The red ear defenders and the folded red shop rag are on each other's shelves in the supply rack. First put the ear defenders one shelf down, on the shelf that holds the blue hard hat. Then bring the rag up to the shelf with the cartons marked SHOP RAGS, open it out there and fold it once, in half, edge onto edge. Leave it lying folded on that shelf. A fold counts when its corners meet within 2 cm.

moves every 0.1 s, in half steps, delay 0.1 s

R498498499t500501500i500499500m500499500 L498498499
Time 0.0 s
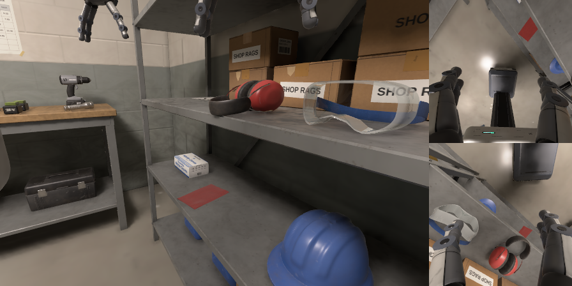C515 R514478332500600500403500523126t500425646i512574647m488574647e497427317 L414462431499600500597501477126t500575645i512426647m488426647e405409409

R497506508502510497500
R494518523505528493500
R494532537508546491500
R494540547513560492500
R499540550518566495500
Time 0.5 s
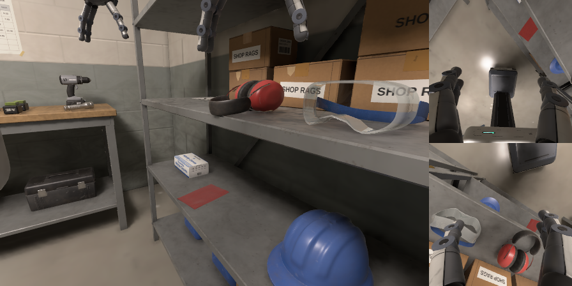C515 R514483338505600504411503546126t500426646i512572647m488573647e494431319 L414462431499600500597501476126t500575645i512426647m488426647e405409409

R502536550522566500500
R507532546523566506500
R512528542525566510500
R516524540527564517500
R517520539527562521500
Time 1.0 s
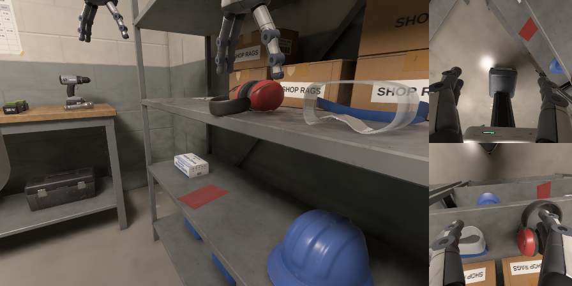C515 R516493352508598519454487588126t500426646i512573647m488573647e493439323 L414462431499600500597501476126t500575645i512426647m488426647e405409409

R521516536525560527500
R524512536524558532500
R527508535523556533500
R528504534521556536500
R529500535518554541500
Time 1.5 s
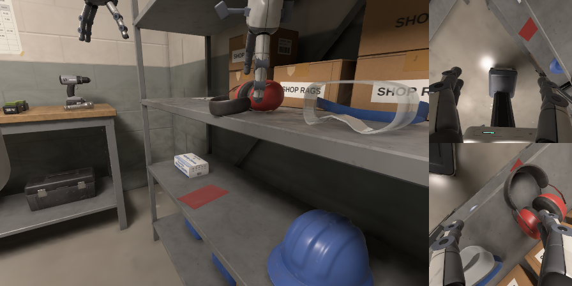C515 R523497363495591540518461590126t500426646i512573647m488573647e506446323 L414462431499600500597501476126t500575645i512426647m488426647e405409409

R531498536515552545500
R531494536511550547500
R531490536507550549500
R531484539502548550500
R532482542499546550500
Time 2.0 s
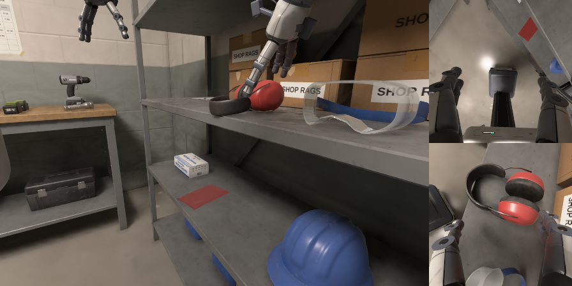C515 R530496373480583553567472569126t500426646i512573647m488573647e520448326 L414462431499600500597501476126t500575645i512426647m488426647e405409409

R528482537497540547500
R521484529495532535500
R512486518497520522500
R503492507499508509500
R498496499501502503500
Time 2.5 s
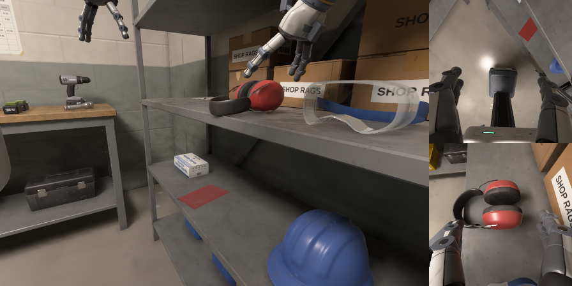C515 R536492381470577557588500547126t500426646i512573647m488573647e533448332 L414462431499600500597501476126t500575645i512426647m488426647e405409409

hold
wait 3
R497494498
hold
hold
hold
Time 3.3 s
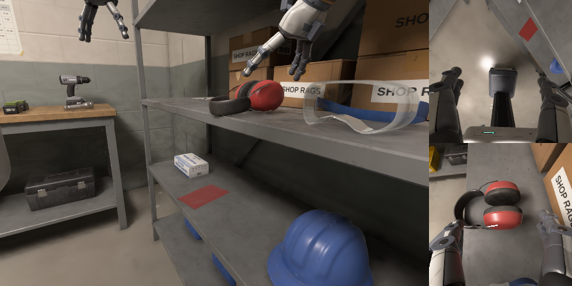C515 R535492381470576557588500547126t500426646i512573647m488573647e533448332 L414462431499600500597501476126t500575645i512426647m488426647e405409409

R494516520492502494500
R489536541482502490500t500505502i500496501m500496501
R489546541482502490500t500503500i500497500m500497500
R492546526486502493500t500504500i500496500m500496500
R494544513489502495500t500502499i500497499m500497499
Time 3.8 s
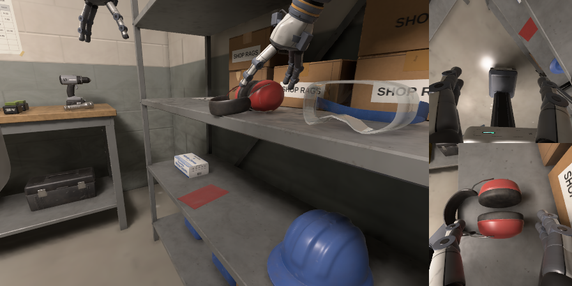C515 R534498387474583550589500546123t500429647i512570647m488570647e530451341 L414462431499600500597501476126t500575645i512426647m488426647e405409409

R494540508492500494500t500505501i500496501m500496501
R496524502495500497500t500517504i500487503m500487503
Rt500501500i500498500m500498500
Rt500506501i500494501m500494501
Rt500495497i500503498m500503498
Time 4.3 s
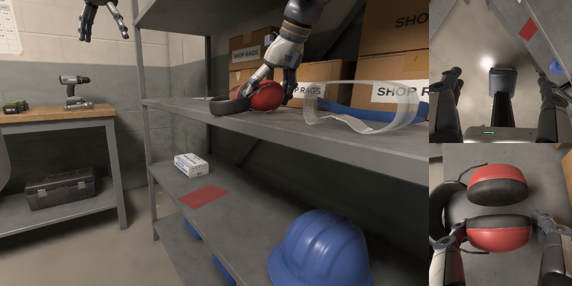C515 R533507389477586545589500545105t500438648i512561648m488561648e528456345 L414462431499600500597501476126t500575645i512426647m488426647e405409409

Rt500505497i500494498m500494498
Rt500507498i500493498m500493498
Rt500510499i500491499m500491499
Rt500496500i500489500m500489500
Rt500501501i500497501m500497501
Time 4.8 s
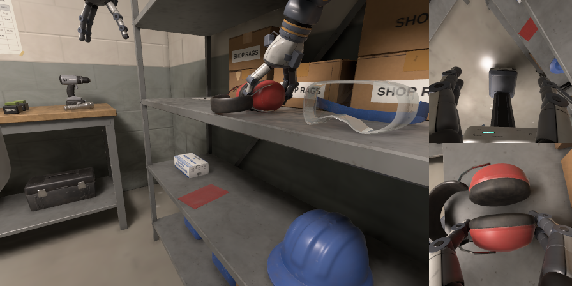C515 R533507389477586545589500545092t500444645i512553646m488553646e528456345 L414462431499600500597501477126t500575645i512426647m488426647e405409409

Rt500514501i500491501m500491501
Rt500529499i500487500m500487500
Rt500529498i500482499m500482499
Rt500530497i500478498m500477498
Rt500529497i500477498m500476498
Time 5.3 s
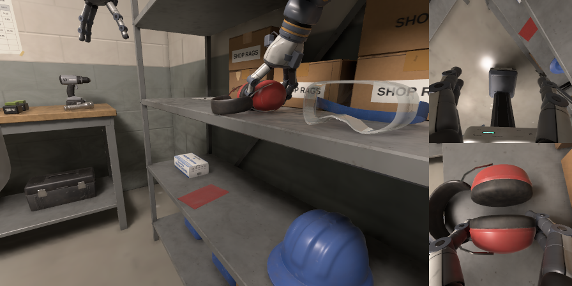C515 R533507389477587545589500545086t500447646i512550647m488551647e528456345 L414462431499600500597501476126t500575645i512426647m488426647e405409409

hold
Ri500480499m500476498
Rt500529497
hold
hold
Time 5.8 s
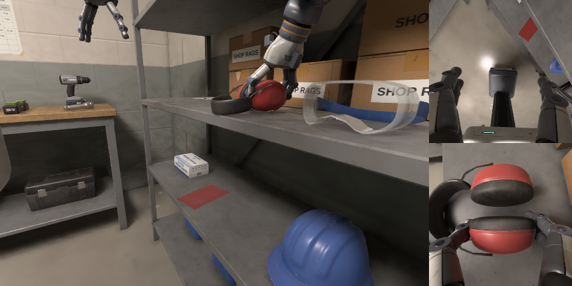C515 R533507389477587545589500545085t500447646i512547646m488551647e528456345 L414462431499600500597501476126t500575645i512426647m488426647e405409409

R499494497
hold
hold
hold
R477474501500506500500
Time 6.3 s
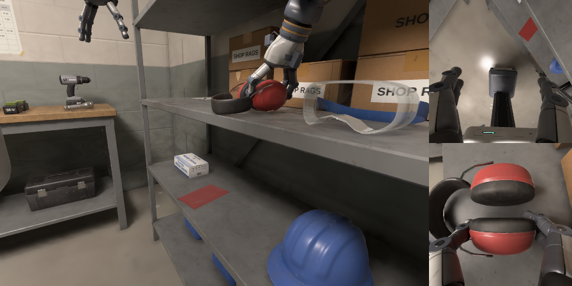C515 R533507389477587545589500545084t500448646i512547646m488551646e528456345 L414462431499600500597501476126t500575645i512426647m488426647e405409409

R455456505500514500500
R428456509500524500500
R410464510500532500500
R398474514500536500500
R397482516500536500500
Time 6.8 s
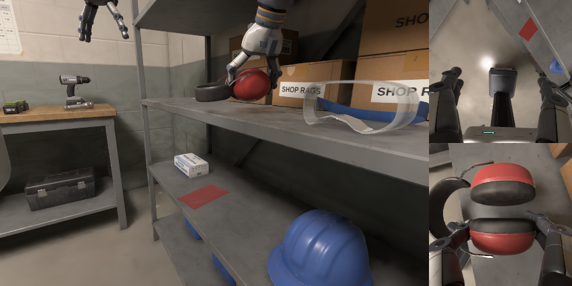C515 R517499392487587548596500527084t500448646i512546646m488551646e505449344 L414462431499600500597501476126t500575645i512426647m488426647e405409409

R397490516502536501500
R397492516502536501500i500485499m500474498
R397492516500536500500
R397494516500536500500
R397498516500538500500i500489500m500473498
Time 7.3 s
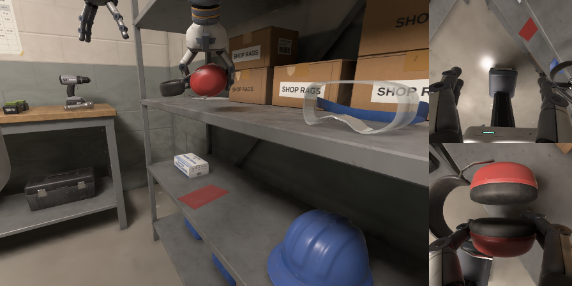C515 R490497397503587550600500493081t500448646i512542646m488551646e474449344 L414462431499600500597501476126t500575645i512426647m488426647e405409409

R397498516502538501500
R397494516502536501500
R399492515500536500500
R413492513500530500500
R433492509502524501500
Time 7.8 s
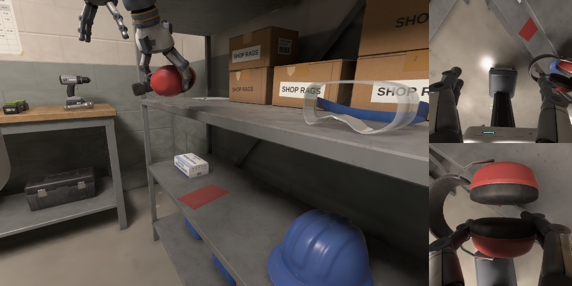C515 R466497401518587546593500463081t500448646i512542646m488552646e451449348 L414462431499600500597501476126t500575645i512426647m488426647e405409409

R463494504502514501500
R487496501
R498496499
hold
hold
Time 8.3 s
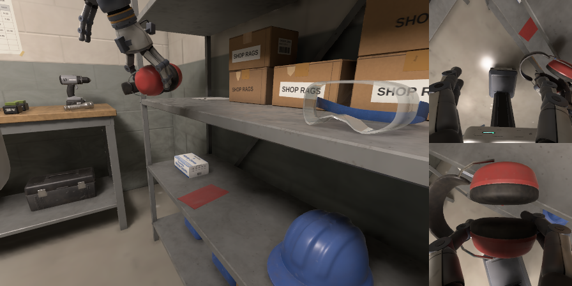C515 R457497402523587544588500453081t500448646i512542646m488552646e442448350 L414462431499600500597501476126t500575645i512426647m488426647e405409409

hold
R499498497
R501498498
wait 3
R499498497 L499498497
R499502497 L499502497
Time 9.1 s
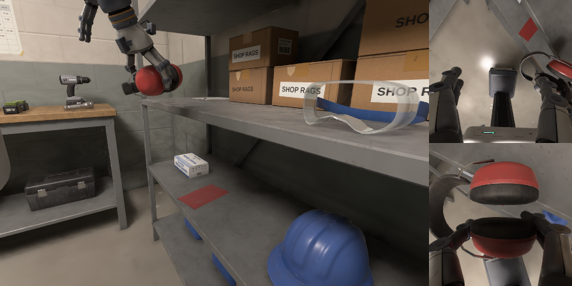C515 R458497402523587545588500453081t500448646i512542646m488552646e442449350 L414462431499600500597501476126t500575645i512426647m488426647e405409409

R499510497e497512501 L499510497e499512497
R499516497e497520501 L499518497e500522500
R498522496e497526501 L499524497e497528501
R499526497e497530501 L499526497e500530500
R499534497e499536502 L499534497e500538500
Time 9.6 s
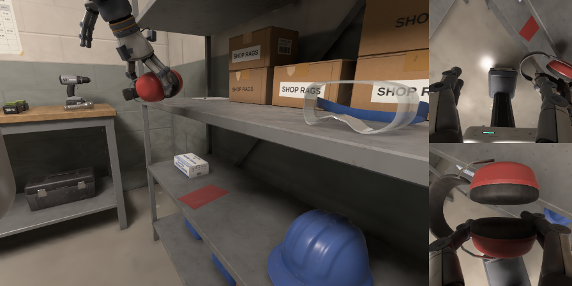C515 R458503402523586544588500453081t500448646i512542646m488552646e442454350 L414468431499600500597501476126t500575645i512426647m488426647e405415409

R499540497e499542502 L498542499e500544500
R499542497e499544502 L498544499e498546499
R498544499e499546502 L499544497e498546499
R498540499e499542502 L499540497e499542497
R499538497e499540502 L499538497e498542499
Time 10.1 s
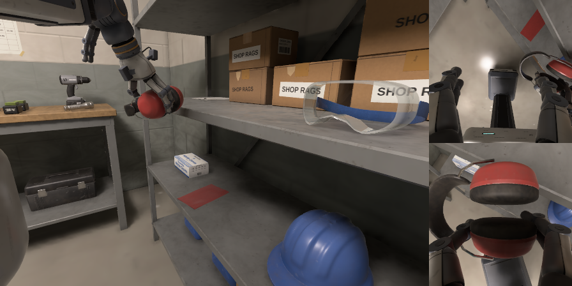C515 R458515402523587544588500453081t500448646i512542646m488552646e442466350 L414480431499600500597501476126t500575645i512426647m488426647e405427409

R499536497e499540502 L499538497e497542501
R499540497e499542502 L499540497e500544500
R499534497e499536502 L498536499e497540501
R499534497e499538502 L498536499e500538500
R499530497e499534502 L499532497e500536500
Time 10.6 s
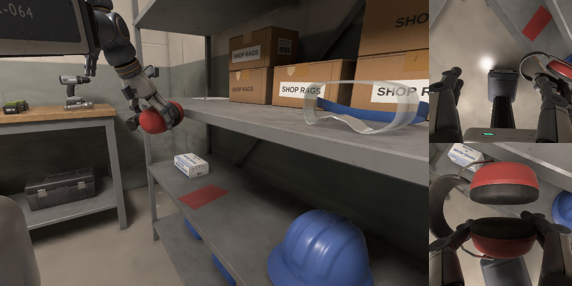C515 R458526402523586545588500453081t500448646i512542646m488552646e442477350 L414491431499600500597501476126t500575645i512426647m488426647e405438409

R498528499e499532502 L499528497e500532500
R498530499e499534502 L499530497e500534500
R499530497e499534502 L499530497e500534500
R499528497e499532502 L499530497e501534498
R501530498e499534502 L499532497e500536500
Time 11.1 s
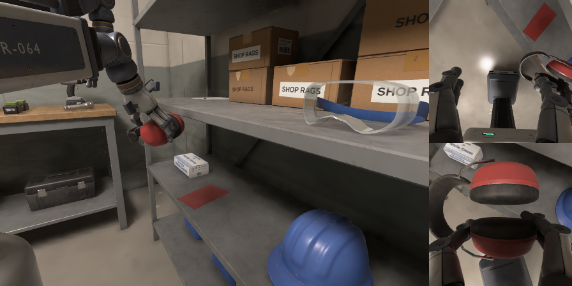C515 R458535402523586545588500453081t500448646i512542646m488552646e442486350 L414500431499600500597501476126t500575645i512426647m488426647e405447409

R498530499e499534502 L498532499e500536500
R499536497e499540502 L498536499e500540500
R499542497e499544502 L499542497e500546500
R501534498e499538502 L499536497e500538500
R498528499e499530502 L499528497e500534500
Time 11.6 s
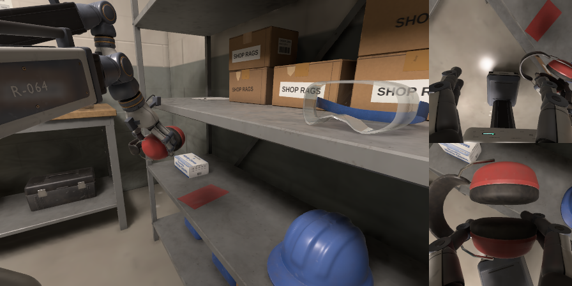C515 R458545402523587544588500453081t500448646i512542646m488552646e442496350 L414510431499600500597501476126t500575645i512426647m488426647e405457409

R498530499e499534502 L498530499e500534500
R499536497e499538502 L498536499e500540500
R499532497e500536500 L499534497e500538500
R499532497e499536502 L499534497e500538500
R498532499e499534502 L501532498e500536500
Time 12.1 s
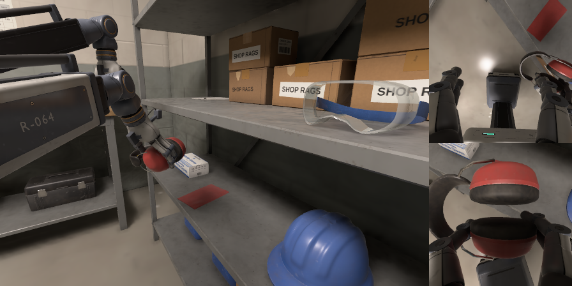C515 R458555402523586545588500453081t500448646i512542646m488552646e442506350 L414520431499600500597501476126t500575645i512426647m488426647e405466409

R498532499e499536502 L500534500e500538500
R499538497e499540502 L499538497e499542497
R499538497e499542502 L499538497e498542499
R501538498e499542502 L499540497e499542497
R500542500e499544502 L498544499e500548500
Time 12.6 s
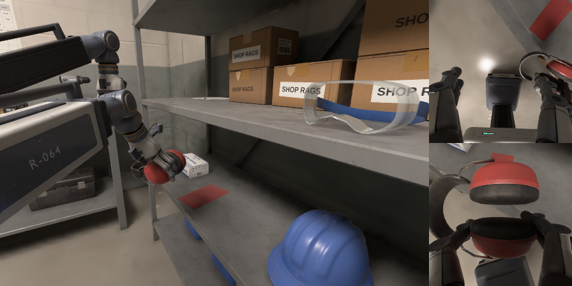C515 R458565402523586545588500453081t500448646i512542646m488552646e442516350 L414530431499600500597501476126t500575645i512426647m488426647e405477409

R499544497e499546502 L498544499e500548500
R499542497e497544501 L498542499e498544499
R499538497e499540502 L499538497e499542497
R498538499e499542502 L499540497e500544500
R498538499e499542502 L501540498e500544500
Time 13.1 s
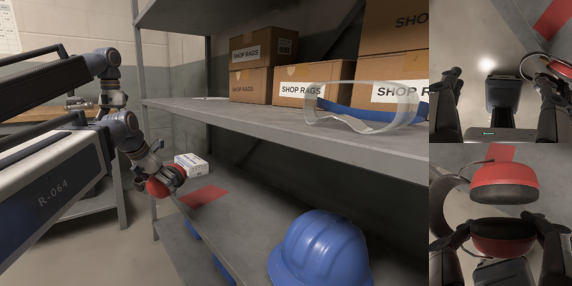C515 R458577402523587545588500453081t500448646i512542646m488552646e442528350 L414542431499600500597501476126t500575645i512426647m488426647e405489409

R500540500e499544502 L500542500e500546500
R501542498e499544502 L498542499e500546500
R499536497e500540500 L499538497e498540499
R499534497e497536501 L499534497e499538497
R498534499e499538502 L499536497e500540500
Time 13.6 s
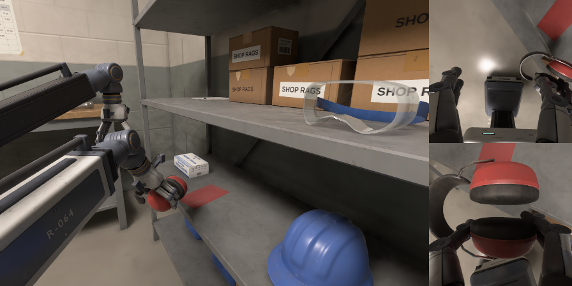C515 R458587402523586545588500453081t500448646i512542646m488552646e442538350 L414552431499600500597501476126t500575645i512426647m488426647e405498409

R498534499e499536502 L498536499e498538499
R499528497e499532502 L500530500e500534500
R501522498e499530502 L500524500e500528500
R501516498 L499516497
R500508500 L499508497
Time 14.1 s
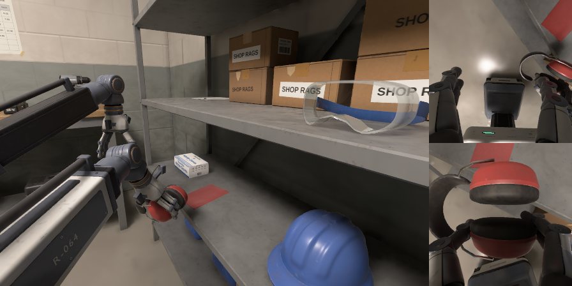C515 R458596402523587544588500453081t500448646i512542646m488552646e442547350 L414561431499600500597501476126t500575645i512426647m488426647e405508409

R498502499e497504501 L499502497e500506500
hold
hold
hold
R529496503500506500500
R562496512500512500500
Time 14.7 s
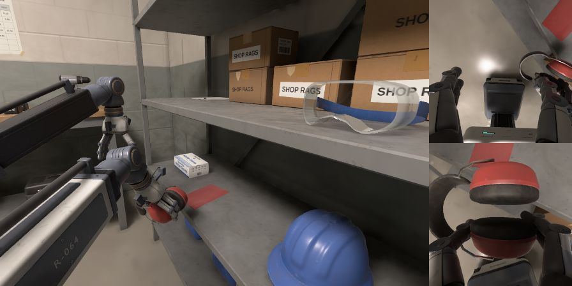C515 R458597402523587544588500453081t500448646i512542646m488552646e443548351 L414562431499600500597501476126t500575645i512426647m488426647e405509409

R591498517500516500500
R604498519501518498500
R611498519501518498500
R613498520500518500500
R613498523500518500500
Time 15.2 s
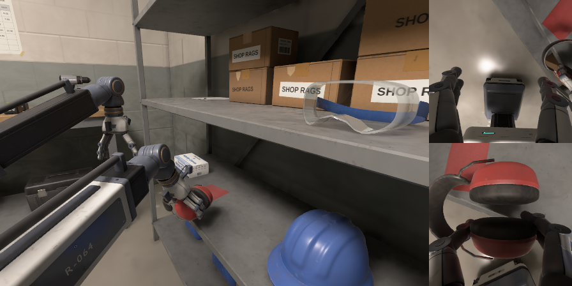C515 R484597407530587540580500440081t500448646i512542646m488552646e462548360 L414562431499600500597501476126t500575645i512426647m488426647e405509409

R612498522501518498500
R612498522501516498500
R613498520501516498500
R613498520501514498500
R611498519501514498500
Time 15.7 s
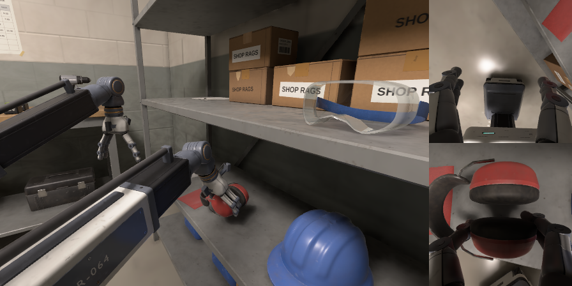C515 R515598413535587535570500428081t500448646i512542646m488552646e485548370 L414562431499600500597501476126t500575645i512426647m488426647e405509409

R610500520501514498500
R612500522501514498500
R612502522501514498500
R610504520501512498500
R608510519501510498500
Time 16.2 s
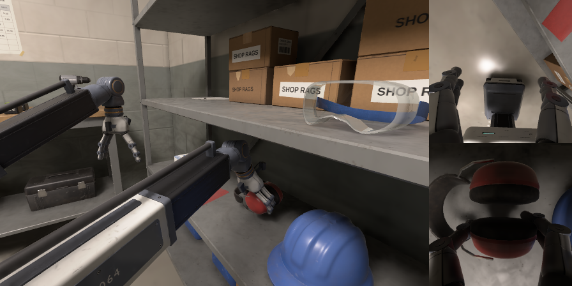C515 R542599419539587531561500421081t500448646i512542646m488552646e505549378 L414562431499600500597501476126t500575645i512426647m488426647e405509409

R601514516501508498500
R571520513501506498500
R537524506
R512526501
R501524498t500520499i500492500m500479499
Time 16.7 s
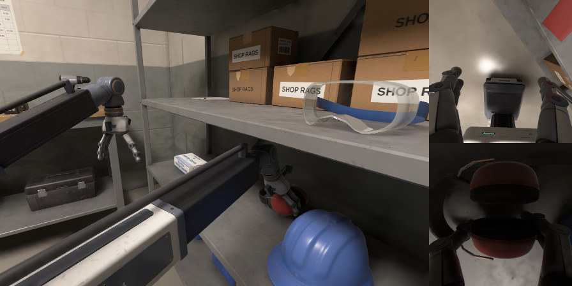C515 R564606423541587528556500417081t500448646i512542646m488552646e524555385 L414562431499600500597501476126t500575645i512426647m488426647e405509409

R498512499500500500500t500507500i500497500m500493500
Rt500499500i500501500m500501500
Rt500498500i500502500m500502500
Rt500497500i500503500m500503500
Rt500497500i500504500m500504500
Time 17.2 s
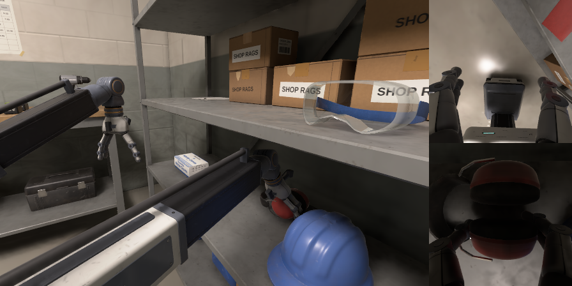C515 R564608423541587528556500417086t500445645i512544646m488554646e525557385 L414562431499600500597501476126t500575645i512426647m488426647e405509409

Rt500490500i500518500m500511500
Rt500485500i500525500m500517500
Rt500489500i500519500m500511500
Rt500494500i500508500m500503500
hold
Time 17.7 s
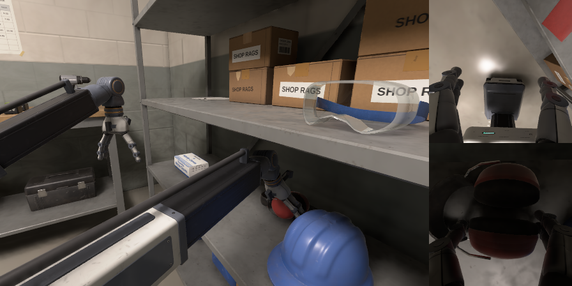C515 R564608423541587528556500417120t500431645i512568647m488569646e524557385 L414562431499600500597501476126t500575645i512426647m488426647e405509409

Rt500501500i500499500m500499500
Rt500501500
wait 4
R499496502
hold
hold
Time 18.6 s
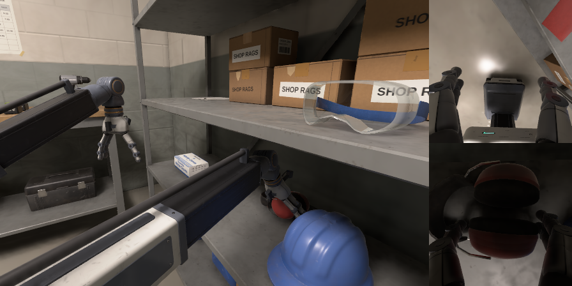C515 R564608423541587528556500417120t500431645i512568647m488568647e524557386 L414562430499600500597501476126t500575645i512426647m488426647e405509409

hold
R490470493505500493500t500499500i500501500m500501500 Lt500492500i500509500m500509500
R479444485509500487500 Lt500488500i500512500m500512500
R459436471511500484500 Lt500489500i500511500m500511500
R443448463511500484500t500501500m500499500 Lt500491500i500511500m500511500
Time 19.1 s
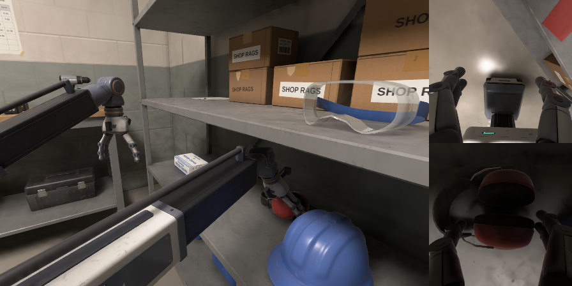C515 R561601421546583532556500417122t500430645i512569647m488569646e517552380 L414562430499600500597501476112t500566646i512436647m488436647e405509409

R426462463508500489500t500506501i500496501m500496501 Lt500493500i500511500m500511500
R413476471502500494500t500504500i500497500m500496500 Lt500494500i500511500m500511500
R401490499494498501500t500511500i500489500m500489500 Lt500494500i500511500m500511500
R392500530488496506500i500489500m500489500 Lt500494500i500511500m500511500
R390506550487494508500t500508500i500489500m500489500 Lt500493500i500511500m500511500
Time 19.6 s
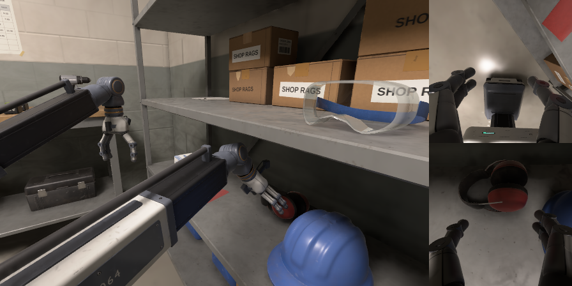C515 R539595416551579534557499418105t500439646i512561647m488560647e494549375 L414562431499600500597501476086t500555646i512452647m488452647e405509409

R389508554486494510500t500505500i500489500m500489500 Lt500492500i500511500m500511500
R391510556486494513500t500505500i500489500m500489500 Lt500491500i500512500m500512500
R392508554486494513500t500506500i500489500m500489500 Lt500491500i500505500m500505500
R390508553488494511500t500507500i500489500m500488500 Lt500491500i500505500m500505500
R390506550488494511500t500508500i500489500m500488500 Lt500490500
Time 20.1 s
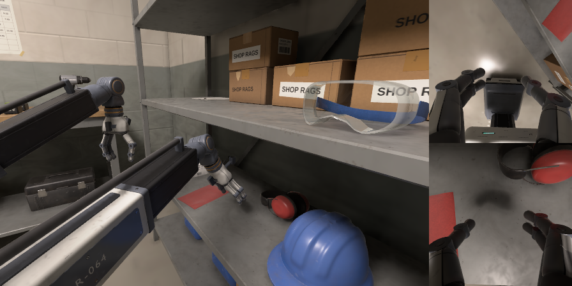C515 R510598431541587526562494422079t500448646i512545647m488544647e475548393 L414562431499600500597501476059t500543646i512466647m488466647e405509409

R388506546488494511500t500508500i500488500m500488500 Lt500498499i500504499m500504499
R387504543488494511500t500509500i500495500m500495500 Lt500486497i500513497m500513497
R385504542488494511500t500508500i500494500m500496500 Lt500497500i500501500m500501500
R390504543489494512500t500511500 Lt500487498i500507499m500507499
R411506538490494510500t500504499i500494499m500494499 Lt500501501i500495501m500495501
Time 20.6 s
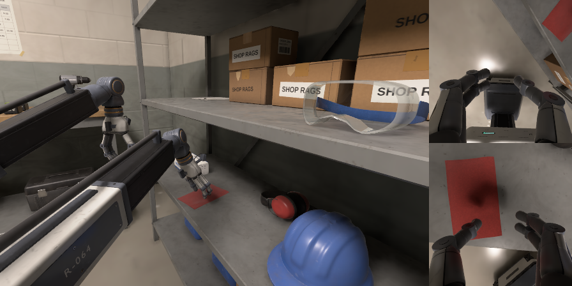C515 R479600443532593517566491426054t500461646i512533647m488532647e455546409 L414562431499600500597501476040t500531645i512474646m488474646e405509409

R435504530493496507500t500513497i500488497m500487497
R466502518t500503500i500499500m500499500
R489498505i500504501m500504501
Ri500506501 Lt500501500
Li500499500m500499500
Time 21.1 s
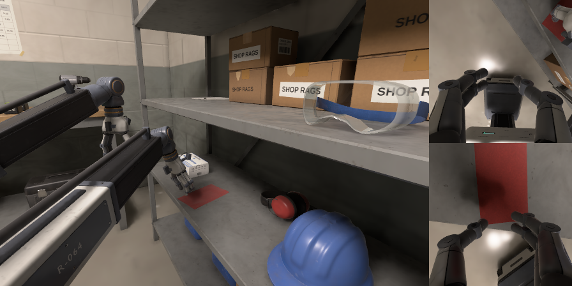C515 R468602448528595514568491428043t500469645i512529647m488528646e449546415 L414562431499600500597501476043t500531646i512470646m488470646e405509409

hold
hold
L499496497
R501498498 L499494497
hold
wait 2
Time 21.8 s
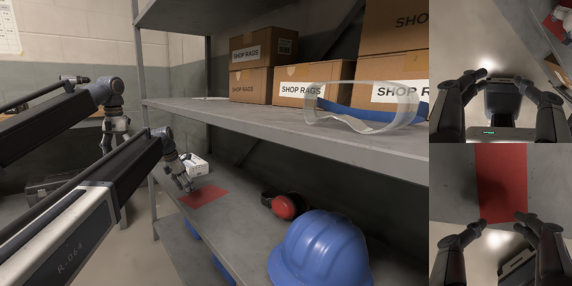C515 R468602448528595514569491428045t500468646i512530647m488530647e450547414 L414562430499600500597501476045t500531646i512470646m488470646e405509409

R505516511503494495500
R508534520508492489500
R506540516507494490500
R501532506
R500526500
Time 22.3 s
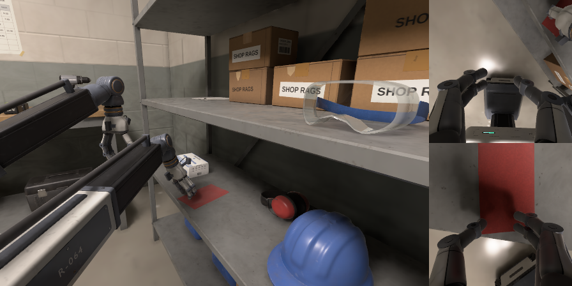C515 R469610451532593519571490430045t500468646i512530647m488530647e448554415 L414562430499600500597501476045t500531646i512470646m488470646e405509409

R499520497
R499510497
R501508498
hold
hold
R516504487496490502500
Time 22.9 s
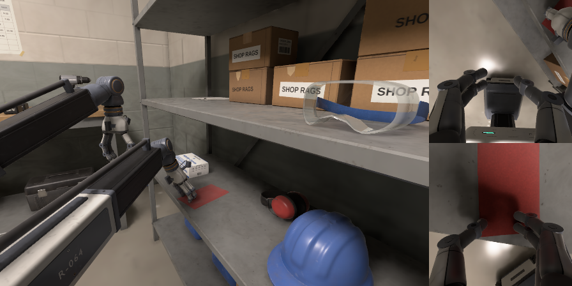C515 R469611451532593520571491430044t500469645i512530647m488530647e448556414 L413562430499600500597501476045t500531646i512470646m488470646e405509409

R532504476494478505500
R547504464490466508500
R553504459486460510500
R557504457486458510500
R557504457487456508500
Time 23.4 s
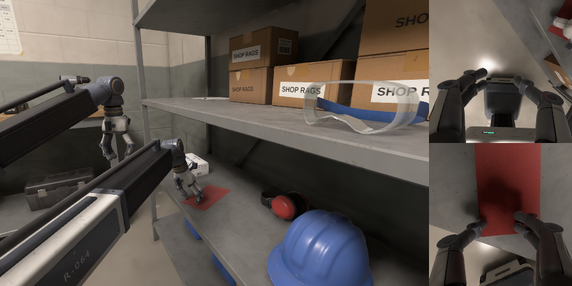C515 R477611445522595521585492448045t500468645i512530647m488530647e460555408 L413562430499600500597501476045t500531646i512470646m488470646e405509409

R557504459485456507500
R557502459485456507500
R556502458484456506500t500501500
R553502459484454506500 L504500498500502500500
R552502460485454504500m500501500 L526510491501514496500
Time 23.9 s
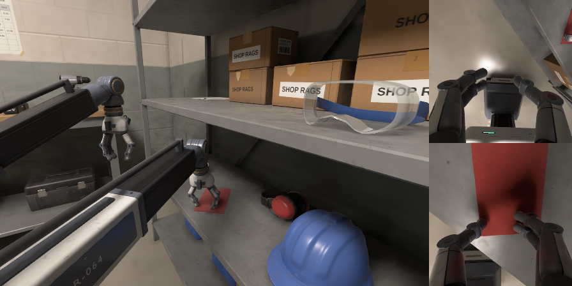C515 R492612434507599514599495490045t500468645i512531647m488530647e483553402 L414562430499600500597501476045t500531646i512470646m488470646e405509409

R553502462484456501500 L555524484502528494500
R551502462484456501500 L578536476503540492500
R551502462484456501500m500502500 L589542474504546491500
R552502460488456499500 L594544473505548489500
R549502461494454498500 L595544471505548489500
